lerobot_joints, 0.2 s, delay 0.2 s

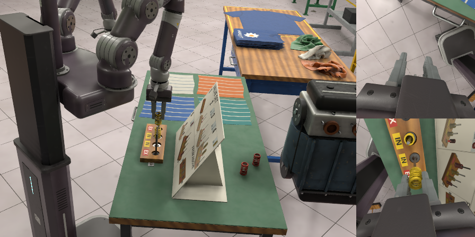R joints -6 39 19 140 0 -18 -39, 264 -168 981, 0 0 -100, 70 -71 0, 26. L joints 29 48 12 94 12 24 -76, 446 385 998, 7 -6 -100, -58 -82 0, 36. Torso joints 872. Base. Camera -600 -1136 1732, 61 61 -51, 73 -68 6
{"right_j1.pos": -5.8, "right_j2.pos": 38.7, "right_j3.pos": 19.5, "right_j4.pos": 139.6, "right_j5.pos": -0.1, "right_j6.pos": -18.1, "right_j7.pos": -38.7, "right_grip.pos": 27, "left_j1.pos": 29.5, "left_j2.pos": 48.2, "left_j3.pos": 11.8, "left_j4.pos": 94.0, "left_j5.pos": 12.0, "left_j6.pos": 24.3, "left_j7.pos": -75.5, "left_grip.pos": 38, "t1.pos": 871.7, "forward.pos": 0.0, "left.pos": 0.0, "turn_left.pos": 0.0}

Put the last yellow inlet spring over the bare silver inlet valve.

{"right_j1.pos": -5.9, "right_j2.pos": 40.1, "right_j3.pos": 20.7, "right_j4.pos": 139.0, "right_j5.pos": -0.1, "right_j6.pos": -20.1, "right_j7.pos": -38.7, "right_grip.pos": 22, "left_j1.pos": 29.5, "left_j2.pos": 48.2, "left_j3.pos": 11.8, "left_j4.pos": 94.0, "left_j5.pos": 12.0, "left_j6.pos": 24.3, "left_j7.pos": -75.5, "left_grip.pos": 38, "t1.pos": 871.6, "forward.pos": 0.0, "left.pos": 0.0, "turn_left.pos": 0.0}
